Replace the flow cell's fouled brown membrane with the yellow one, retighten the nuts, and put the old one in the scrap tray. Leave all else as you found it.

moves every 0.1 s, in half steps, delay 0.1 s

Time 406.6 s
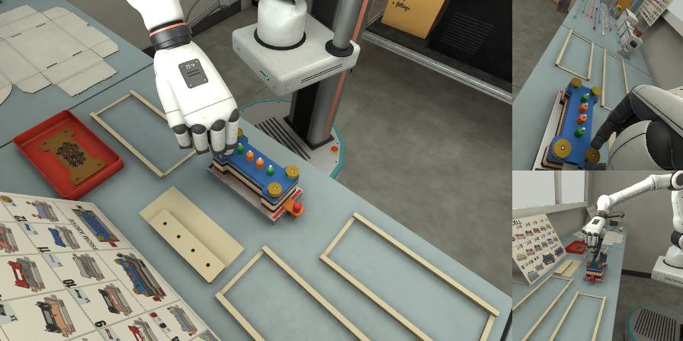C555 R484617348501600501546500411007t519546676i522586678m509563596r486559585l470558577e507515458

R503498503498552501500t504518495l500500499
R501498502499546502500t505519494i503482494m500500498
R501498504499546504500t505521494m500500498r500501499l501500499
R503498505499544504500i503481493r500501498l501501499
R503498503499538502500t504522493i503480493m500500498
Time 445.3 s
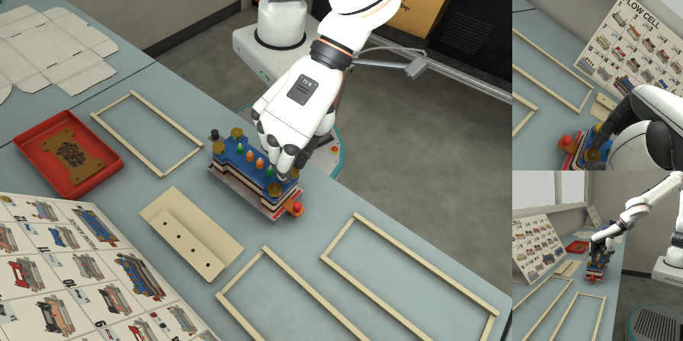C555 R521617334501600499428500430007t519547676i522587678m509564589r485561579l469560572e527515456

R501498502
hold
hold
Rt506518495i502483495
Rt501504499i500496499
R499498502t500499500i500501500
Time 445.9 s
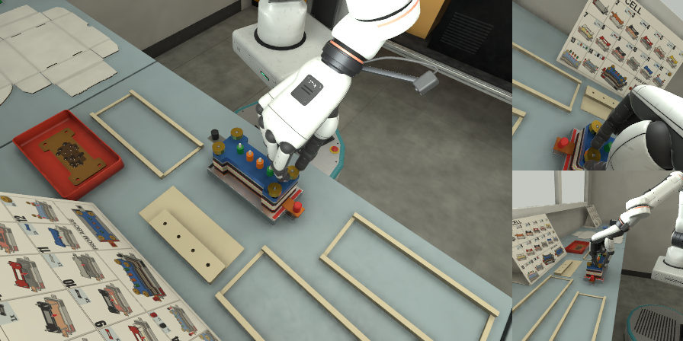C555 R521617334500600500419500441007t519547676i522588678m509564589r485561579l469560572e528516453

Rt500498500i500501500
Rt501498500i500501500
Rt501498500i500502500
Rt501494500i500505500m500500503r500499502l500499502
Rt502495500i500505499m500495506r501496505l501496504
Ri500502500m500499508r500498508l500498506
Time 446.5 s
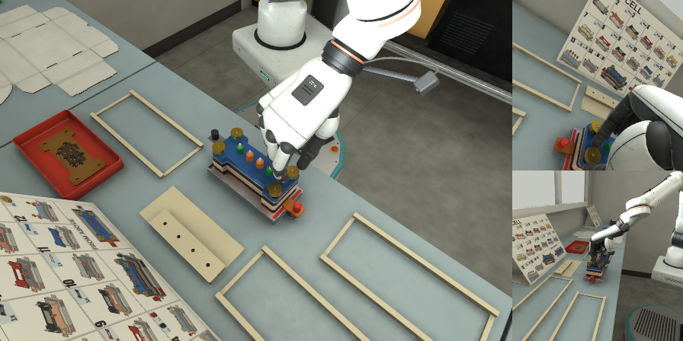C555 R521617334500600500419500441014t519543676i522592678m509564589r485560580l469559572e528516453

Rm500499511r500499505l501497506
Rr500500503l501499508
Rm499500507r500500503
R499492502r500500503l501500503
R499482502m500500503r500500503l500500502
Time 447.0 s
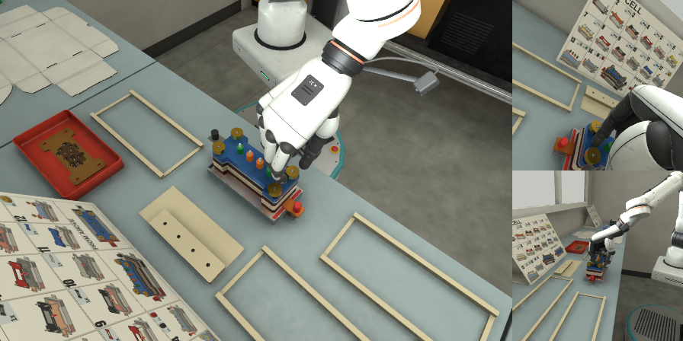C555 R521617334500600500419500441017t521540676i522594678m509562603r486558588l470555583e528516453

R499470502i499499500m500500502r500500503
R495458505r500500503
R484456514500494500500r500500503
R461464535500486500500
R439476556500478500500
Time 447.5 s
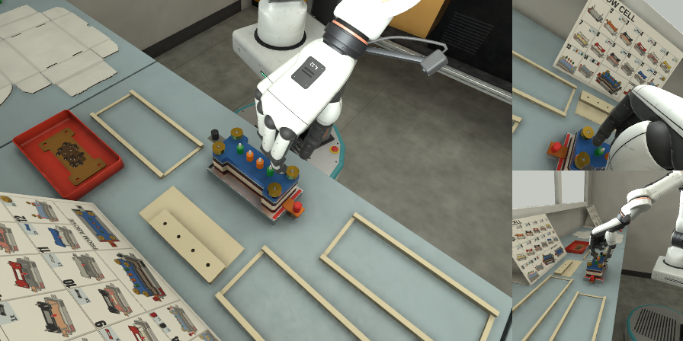C555 R519608335500600500420500439017t521540676i521594678m509561605r486557593l469555585e527515457

R423488570500470500500
R415498574500468500500
R421504570498472499500
R437510557498476499500
R460520539500484500500
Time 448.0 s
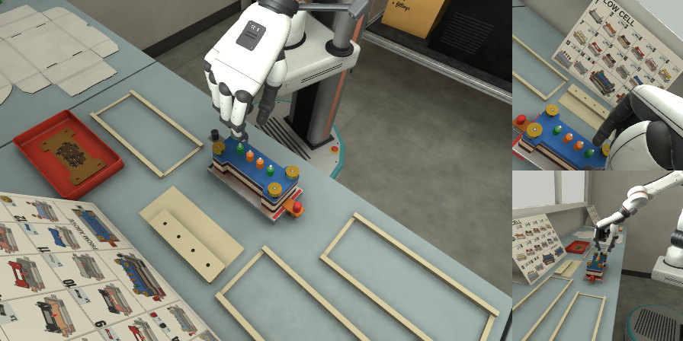C555 R499606352500600499439500421017t521540676i521594678m509561605r486557594l469555585e522510480

R478530521
R491532510502498501500
R497530503
R499526502
R499520502
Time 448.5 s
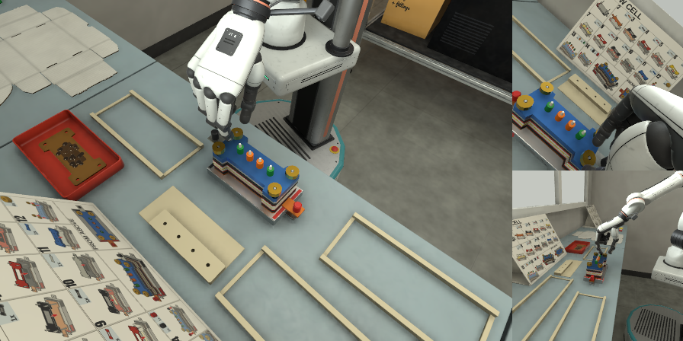C555 R494614357500600500446500416017t521540676i521594678m509561605r486557594l469555585e522509482

R499510502
hold
hold
hold
Rt500503500i500496500
Rt500508500i501490500
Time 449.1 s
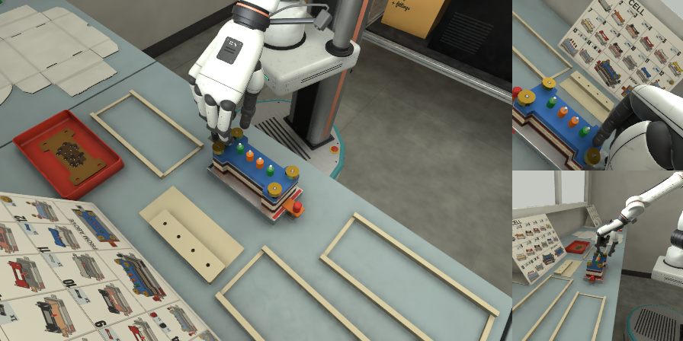C555 R493617357500600500446500416017t521540676i521594678m509562606r486557594l469555585e521510481

Rt500501500i500498499
Rt501508498i501491497m500500498r500500498l501500498
Rt502518495i503482494m500499495r500500496l501501496
Rt503528491i505473491r500500496
Rm500500495r500500496l501501496
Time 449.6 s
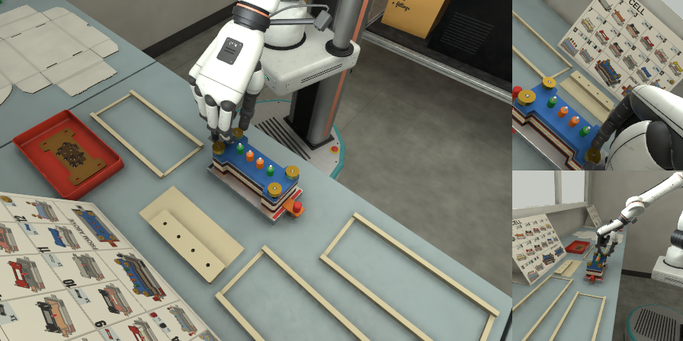C555 R494617357500600500446500416007t521546676i522586677m509562603r486557592l470556583e521510481

R497498503t502524492m500500495r500500496l501501496
R497498503500506500500r500500496
R499498504500522500500m500500496r500501496l500501497
R499500504500542500500m500500496r500501496l500500497
R499500504499562502500
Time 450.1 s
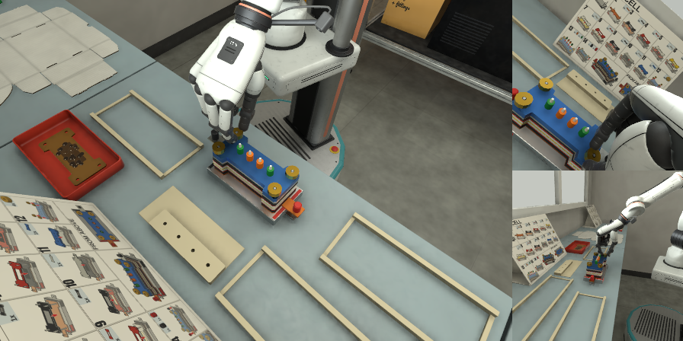C555 R494617357500600500440500420005t522547676i524585678m509561596r486558586l470557577e522510480

R499500504499576502500m500500496r499501496l500501497
R499500504502584501500
R499500504502590501500t503525491m500501497r499501497
R499500504504596501500m500502498r500502498l500501499
R499500504504602501500
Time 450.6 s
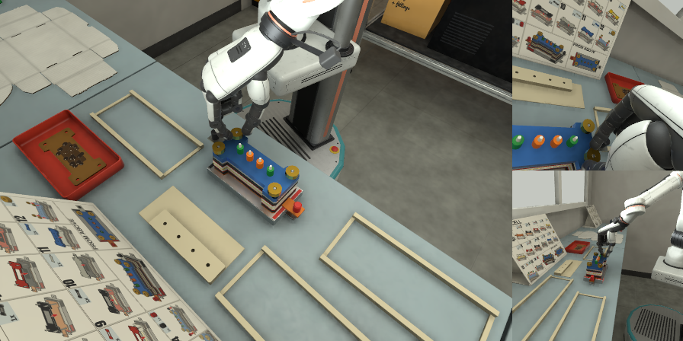C555 R494617357500600498402500480006t522547676i524586678m509562591r486559581l469559573e523512465

R499502504504602499500
R501500504502592499500
R501500502502576499500
R501500502502556499500
R501500504502532499500
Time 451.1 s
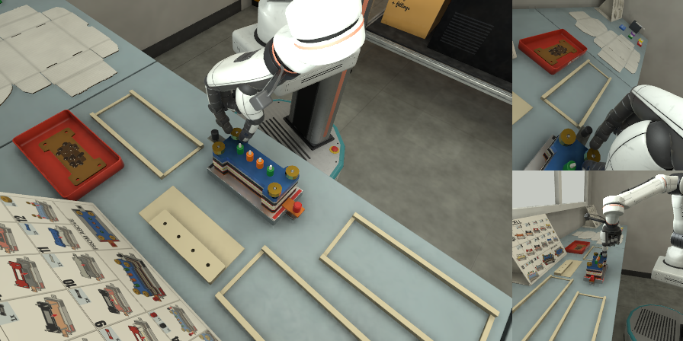C555 R493617357499600499423500564007t522546676i524586678m509563589r486560580l469559572e522523440

R503500505502512499500
hold
hold
R501498502500500500500t504525491m500501500r499501499
hold
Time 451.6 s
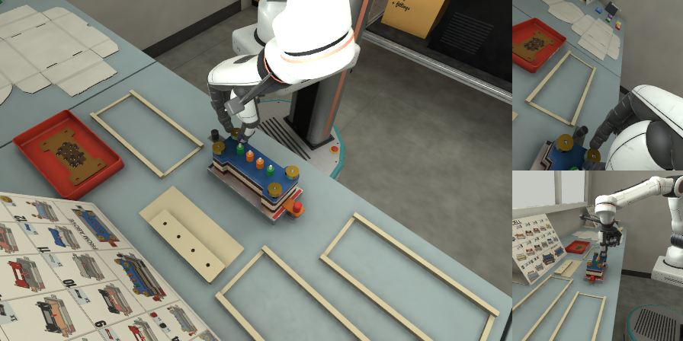C555 R493617357500600500433499575007t521546676i524586678m509563589r486560580l469559572e521525436

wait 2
R501498502500500500500
hold
Rt505525492
hold
Rt505521493i502478492
Rt501509497i500491497
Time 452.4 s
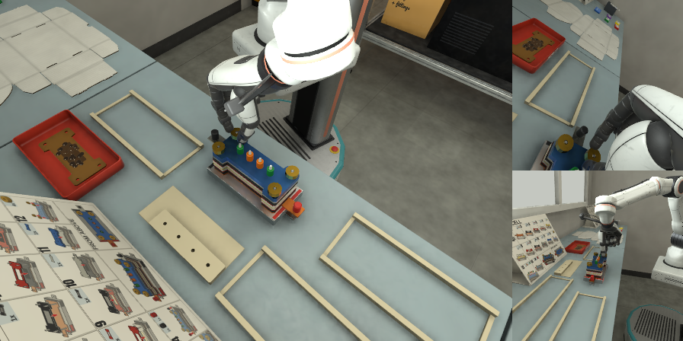C555 R493617357499600501434499575007t522547676i524586678m509564589r485561579l469559572e521526435

R501498504t499500500i500501500
R503498505501498498500t499499500
Rt500499500i501501500
Rt500498500i500501500
Rt500496500i500504500m500500501r500500501l500500501
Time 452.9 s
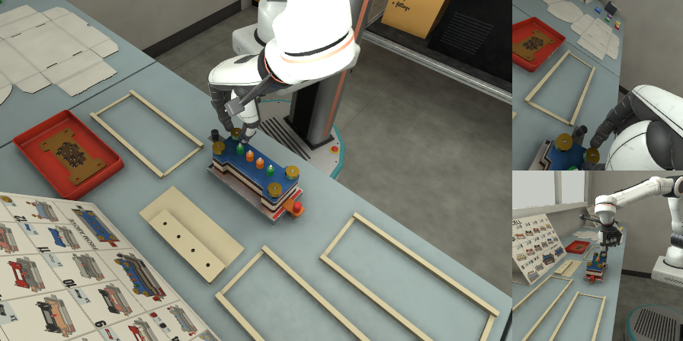C555 R493617357500600501434499575011t522544676i524589678m509564589r485561579l469559572e521526435

R499498502t499495500i498505500m500499507r500499502l500500504
Ri498504500m500497511r500497509l501497507
Rt500499500i498502500m500498511r500498506l501498504
Rm500498506r501496506l501497507
Rm500500503r501498505l501499505
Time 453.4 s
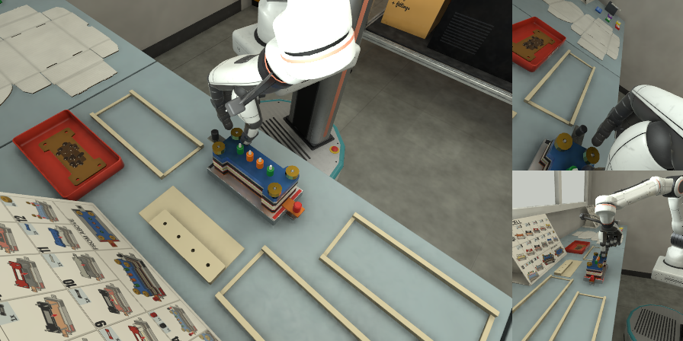C555 R494617357500600501433499575017t521539676i522594678m509561600r486558587l469557578e521525436

R499496502m500500503r500498504l501498504
R499486502r500500503l501500502
R499472502m500501503r500501502
R502460501500496500500r500501502l500500501
R502454499500492500500i499500500
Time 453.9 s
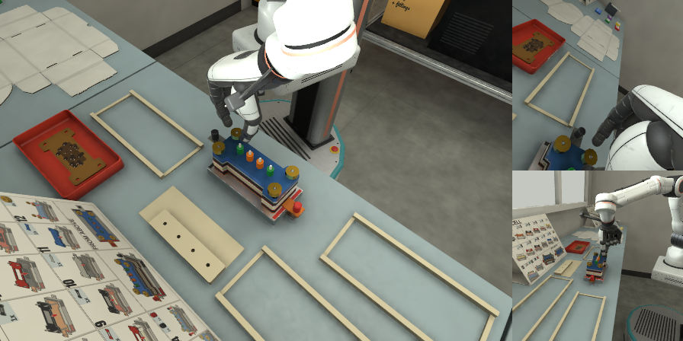C555 R493614357500600501433499574017t521539676i522594678m509561604r486556592l470555584e521525436

R509462488500474500500
R515474475499452502500
R522486465499438502500
R523494461498432499500r500501501
R525498461498430499500
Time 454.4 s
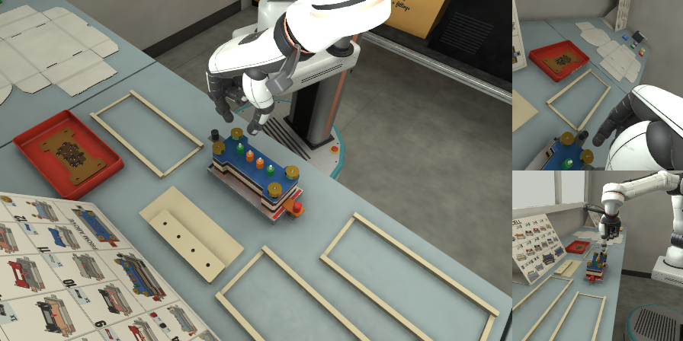C555 R496605352499600501413499548017t521540676i521594678m509562605r486556593l469555584e524522441

R526498459498428499500
R526498459498430499500
R523498461496430499500
R525498461496426499500
R525498461496428499500
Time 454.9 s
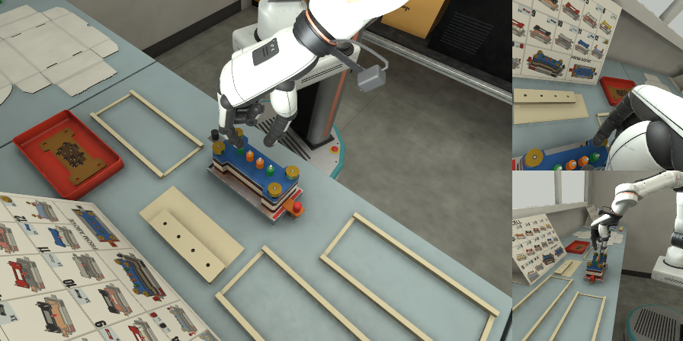C555 R503606340499600502401500483017t521540676i521594678m509562605r486557594l470555584e526517450

R524498459494430498500
R524498459494430498500
R521500462497430497500
R520504464497434497500
R514516473495452496500
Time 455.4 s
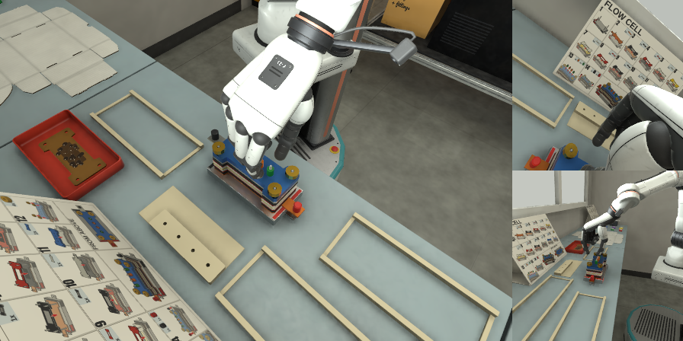C555 R509606329499600502434501425017t521540676i521594678m509562605r486557594l470555584e524515456

R509526484494470498500
R504532493496486499500
R500534500497496497500
R499530502
R501526502
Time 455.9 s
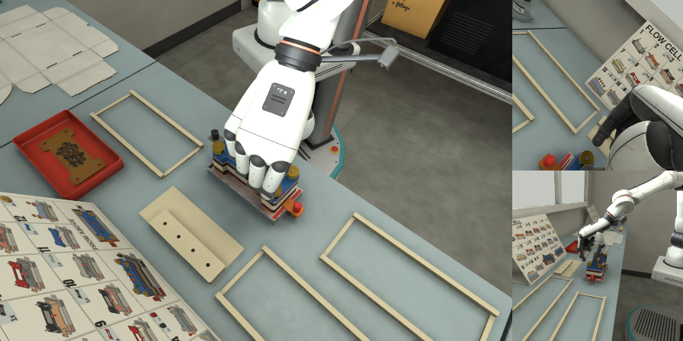C555 R512613324499600500456500410017t521540676i521594678m509562605r486557594l470555584e522516454

R501516502
hold
Rm499500500
hold
Ri499497500
Rt500506501i500492500
Rt500510501i501488500
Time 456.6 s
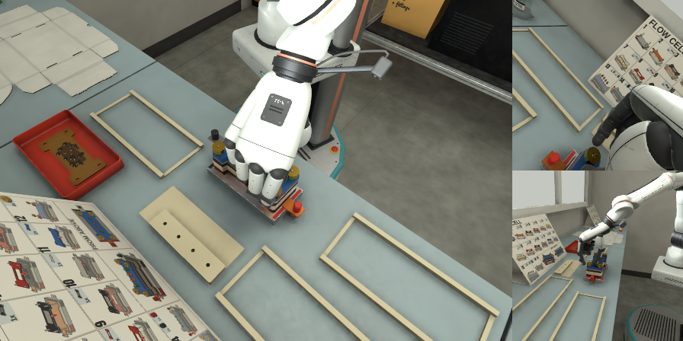C555 R512617324500600500456500410017t521539676i522594678m509562605r486557594l469555585e522516453

R499498502t500510500i500493499
Rt500502499
Rt500509497i501490497m500500498r500500498l501500499
Rt501518494i503480494m500499495r500500496l501501497
Rt502522493i504477492r500500496l501501496
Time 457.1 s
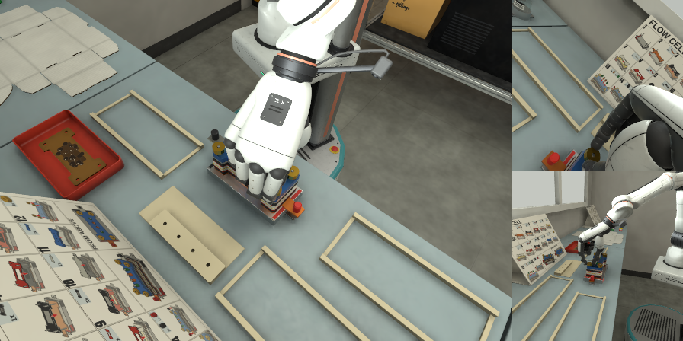C555 R512617324500600500456500410005t521547676i522585678m509562605r486557594l470555584e522516453

Rt501514496i502485495m500500495r499500496l501501496
Rt501512497i502487496m500500495r499500496l501501496
Rr500500496
R499498504500512500500m500500496r500501496l500501497
R499498504500528500500t502516495i503484495m500500496r500501496l500501497
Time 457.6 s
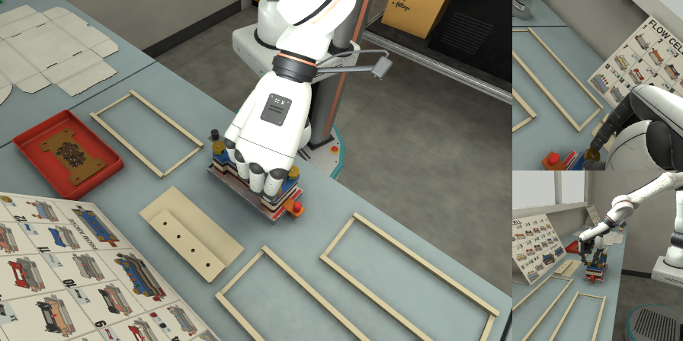C555 R512617324500600499456499410005t521547677i522585678m509562597r486557587l470557578e522516453

R499500502502550501500t502519494i503481494m500500496r500501496l500501497
R499500502502572501500t502521494i503479493m500500496r500501496l500501497
R499500502501584502500t503523493i503476492m500501496l500501497
R499500502501586502500t504525492i504474491r499502498
R501500502501588502500m500502498r499502498l500501499
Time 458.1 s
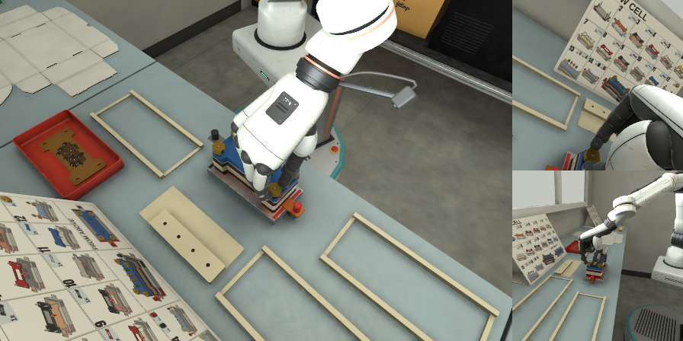C555 R512617324500600499417500444007t521546677i522586679m509562591r486559581l469559573e526520445

R501500502502584501500t504524492i504476491
R499500502504582501500t504523493i504477492m500501499r500501499
R501500502504578501500t504522493i504478492r500501499
R501500502502572501500i504479493
R499500502502564499500t504521494i503479493
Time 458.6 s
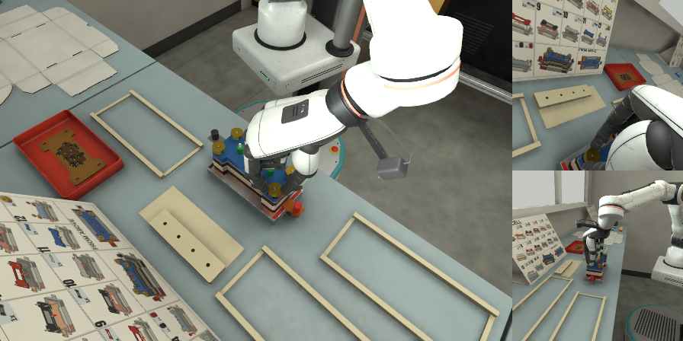C555 R512617324499600499402499521008t520546677i522586679m509564589r486561580l469560572e531536424

R499500502502552499500
R501500502502536499500
R501500502501518498500
R501500502501506498500t507520494i503480493
hold
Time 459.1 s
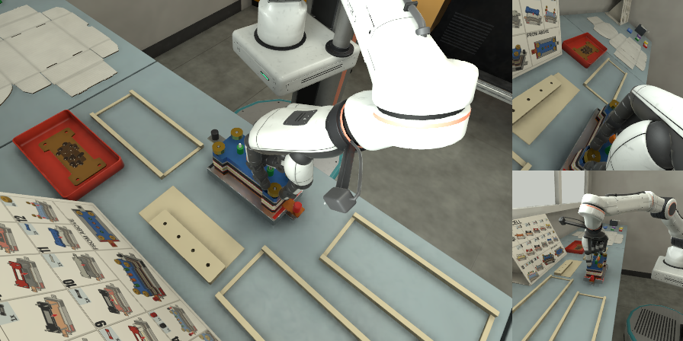C555 R512617323499600500419499559006t519548677i523585679m509564589r486561579l469560572e531551412

hold
Rt503511497i501488496
Rt500502500i500497500
R501498504t499498500i500501500
Rt499498500i500501500
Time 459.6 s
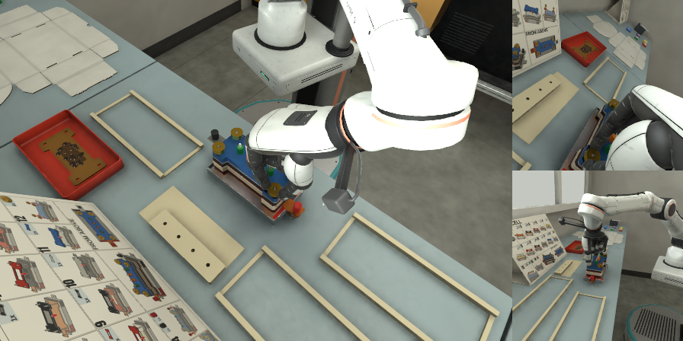C555 R512617323499600500419499559006t521547677i522586679m509564589r486561579l469560572e531552411

Rt499497500i500503500
Rt500497500i500503500
R499500502t500494500i499506500m500498505r500498505l500498504
Rt501494500i499506499m500499506l500499505
Rm500498511r500497510l501497508
